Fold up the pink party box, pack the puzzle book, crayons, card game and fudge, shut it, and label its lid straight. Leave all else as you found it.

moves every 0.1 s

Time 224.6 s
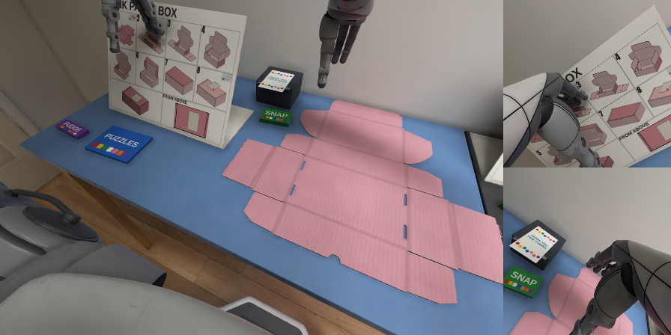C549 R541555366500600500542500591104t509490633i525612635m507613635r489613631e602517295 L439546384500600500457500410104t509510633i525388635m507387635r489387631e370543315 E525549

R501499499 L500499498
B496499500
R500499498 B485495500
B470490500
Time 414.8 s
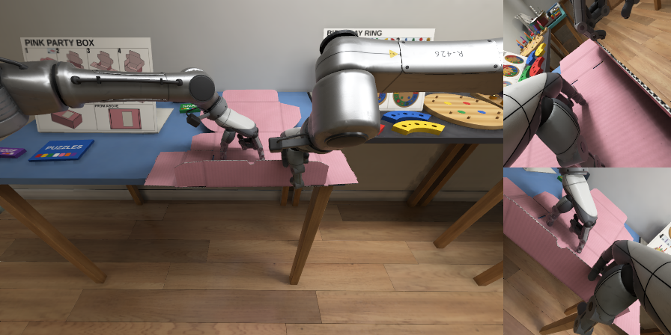C541 R523586340500600500485500599024t515523622i517579624m507547580r489543571e613525315 L496599373502600500400502497067t509507633i517395636m507453581r489457572e400533325 E500541

R505499483
R506498484
R506494486 Li500507501
R506492488499500500500i500499500
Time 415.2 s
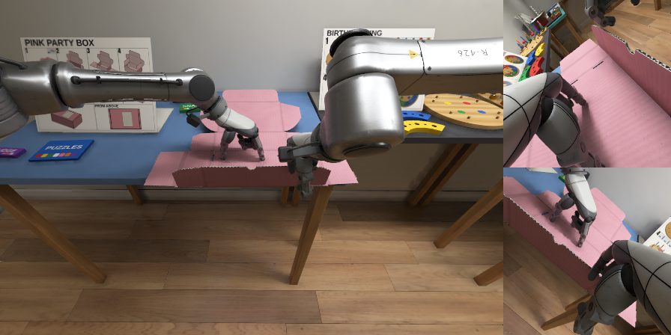C541 R525584333500600500485500599024t515523622i517579624m507547580r489543571e615524313 L496599373502600500400502497067t509507633i516395636m507453581r489457572e400533325 E500541

R504494493
R501498498
hold
hold
hold
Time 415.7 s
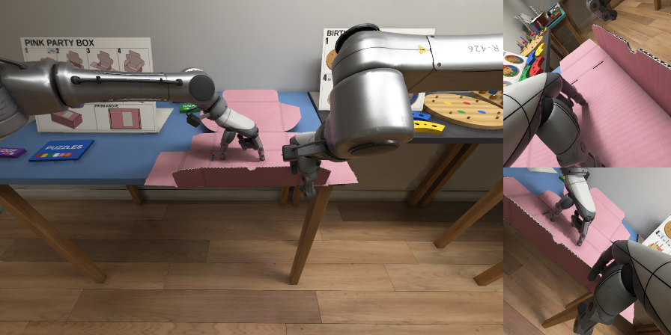C541 R526583332500600500485500599023t515523622i517579624m507547580r489543571e616523312 L496599373502600500400502497067t509507633i516395636m507453581r489457572e400533325 E500541

hold
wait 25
R506490504
R512481509500501500500
R512482516500502500500
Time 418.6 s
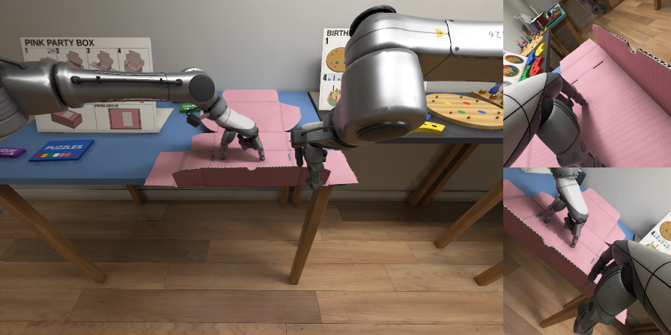C541 R529578335500600500486500599023t515523622i517579624m507547580r489543571e619522309 L496599373502600500400502497067t509507633i516395636m507453581r489457572e400533325 E500541

R508488524500502500500
R506492530499502500500
R506495533499502500500
R506498535499503500500e499503503
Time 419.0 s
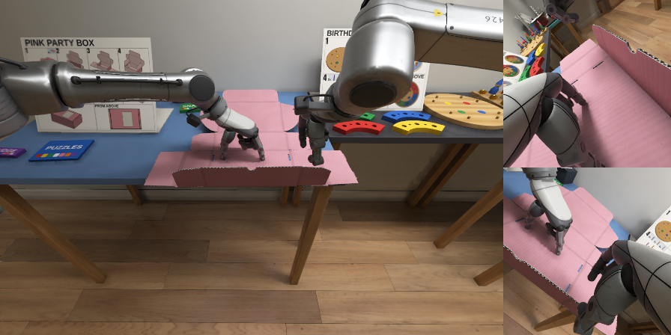C541 R533576348500600498490502599023t515523622i517579624m507547580r489543571e621523308 L496599373502600500400502497067t509507633i516395636m507453581r489457572e400533325 E500541

R507500535500503500500
R507499535500503500500
R508498537500503500500
R507496539500503500500
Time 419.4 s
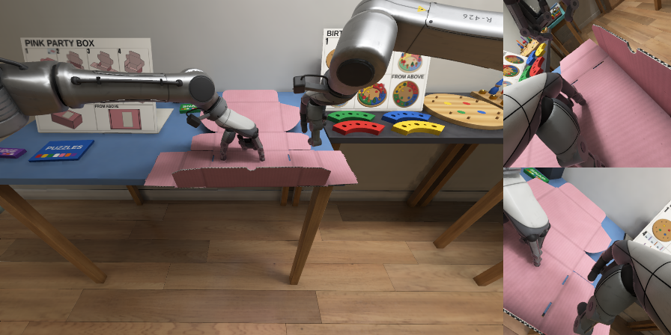C541 R536575364500600496494504600023t515523622i517579624m507547580r489543571e619524309 L496600373502600500400502497068t509507633i516395636m507453581r489457572e400533325 E500541

R506496540500503500500
R506497540500503500500
R506499541500503500500
R504501541500503500500
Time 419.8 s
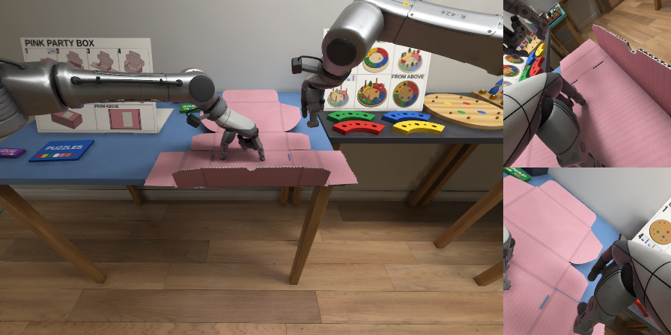C541 R539574382500600494498506600023t515523622i517579624m507547580r489543571e615527314 L496600373502600500400502497068t509507633i516395636m507453581r489457572e400533325 E500541

R501502540
R498503539501501500500
R496505539
R495505539
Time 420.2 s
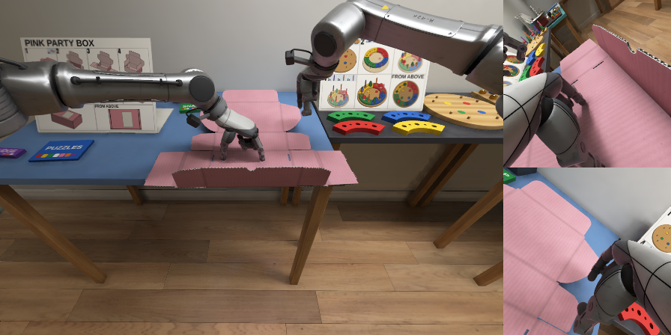C541 R538576399500600493500507600023t515523622i517579624m507547580r489543571e607530321 L496600373502600500400502497068t509507633i516395636m507453581r489457572e400533325 E500541

R495505538
R495504537
R496504535
R496504532 Li501507502
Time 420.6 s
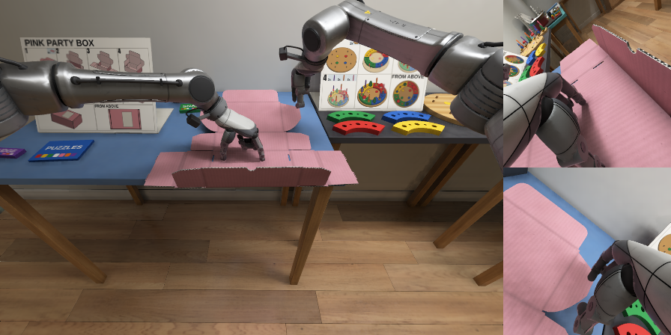C541 R537578415500600493500507600023t515523622i517579624m507547580r489543571e595533327 L496600373502600500400502497068t509507633i517395636m507453581r489457572e400533325 E500541

R495503530
R497503530
R499505530
R499509527 Li500506501
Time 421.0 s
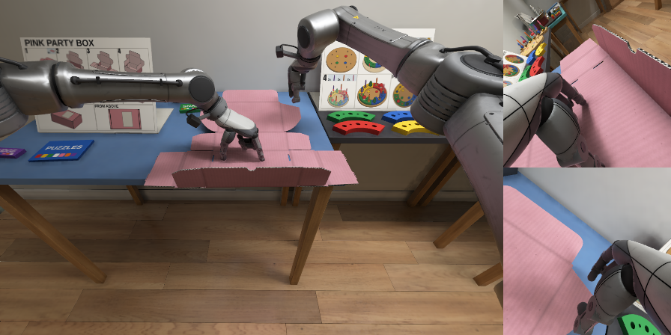C541 R537580428499600493500507600023t515523622i517579624m507547580r489543571e583536332 L496600373502600500400502497067t509507633i517395636m507453581r489457572e400533325 E500541

R498511522 Li500505501
R498508512 Li500504500
Li500504500
L499507498i500503500
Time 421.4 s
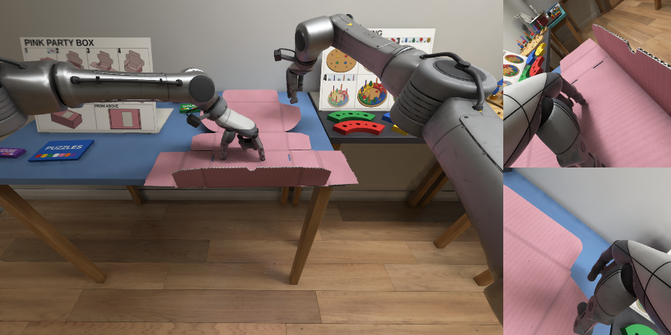C541 R536583433500600494500506600023t515523622i517579624m507547580r489543571e576539334 L496600373501600500400501497067t509507633i517394635m507453581r489457572e400533325 E500541

Li500504501
Li500505501
hold
Li500506502
Li500507502
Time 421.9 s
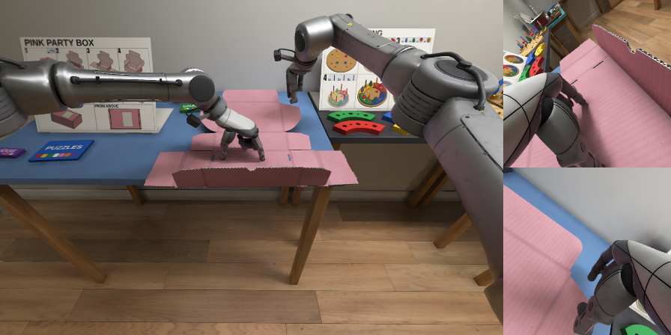C541 R536583433500600495500505600023t515523622i517579624m507547580r489543571e576539334 L496600373501600500400501497067t509507633i516395636m507453581r489457572e400533325 E500541

Rt497485503
Rt496476502 Li501506501
Rt496474500 Li501505501
Rt497482500
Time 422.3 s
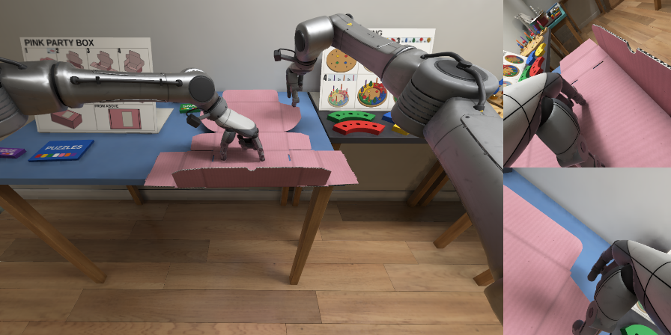C541 R536583433500600495500505600048t511498624i517579624m507547580r489543571e576539334 L496600373502600500400502497067t509507633i516395636m507453581r489457572e400533325 E500541

Rt498490501 Li501504501
Rt499495501
Rt499496501
Rt499496501
Rt499496501
Rt499496501 Li500503501
Rt499496501
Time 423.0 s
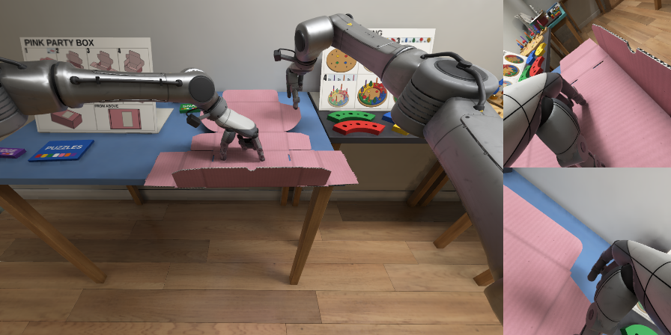C541 R536583433500600495500505600060t509486627i517579624m507547580r489543571e576539334 L496600373501600500400501497067t509507633i516395636m507453581r489457572e400533325 E500541

Rt499496501 L499507499
Rt499496500 Li501501500
Rt499495500 Li501500499
Rt499495499 Li500498499
Rt499495499 Li500496499
R501500499t499495499 Li500495498
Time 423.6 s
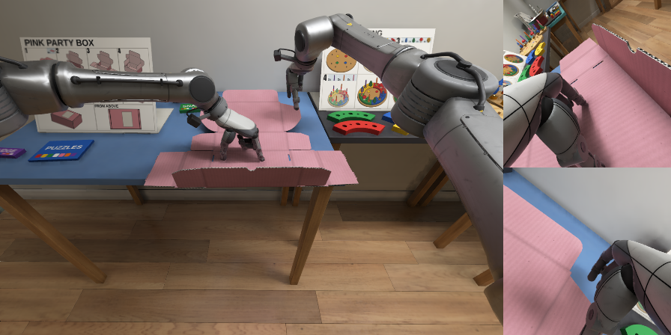C541 R536583433500600495500505600069t507477627i517579624m507547580r489543571e576539334 L496600373501600500400501497067t509507633i516395636m507453581r489457572e400533325 E500541

Li500494498
Rt499495498 Li500493498
Rt499494497 Li500492497
Rt499494497 Li500491497
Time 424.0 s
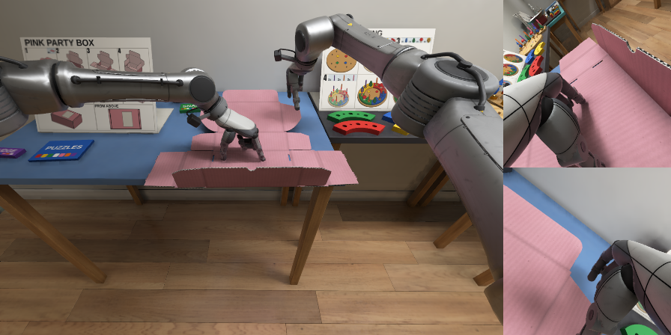C541 R537583433500600495500505600074t507473626i517579624m507547580r489543571e577539334 L496600373500600500400500497068t509506633i516391635m507453581r489457572e400533325 E500541

Lt500499500
Li501492497
Li501492497
Lt500500501
L500507498
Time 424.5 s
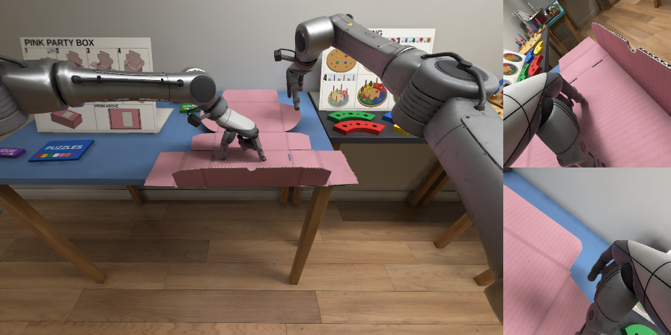C541 R537583433500600495500505600072t507474627i517579624m507547580r489543571e576539334 L496600373500600500400500497069t509506634i517389635m507453581r489457572e401532325 E500541

Li500493497
Lt500500499
L498506498
L497497497
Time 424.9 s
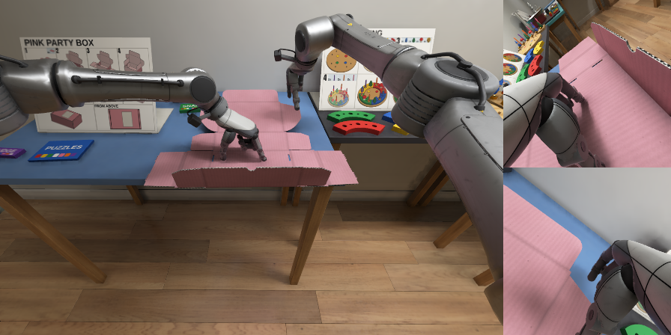C541 R536583433500600495500505600073t507474626i517579624m507547580r489543571e576539333 L495600373499600500400499497070t509506633i516387634m507453581r489457572e401532325 E500541

L494487495t500499501
L486480494500500498500t500502501
L477481493500501497500t499504500i500499500e479496488
L469487492500501495500i500501500e474501485
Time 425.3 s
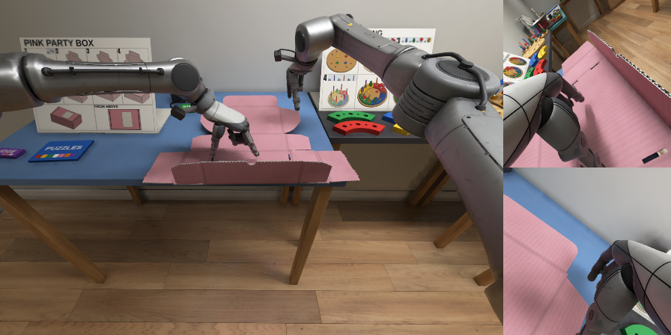C541 R537584433500600495500505600073t507473626i517579624m507547580r489543571e577539333 L488594370503600500400503497073t509509633i517386634m507453581r489457572e394531321 E500541

L465491492500501495500e471506482
L464495492500501495500e472509481
L465495493500501495500e474508481
L466494492499501495500e476508482
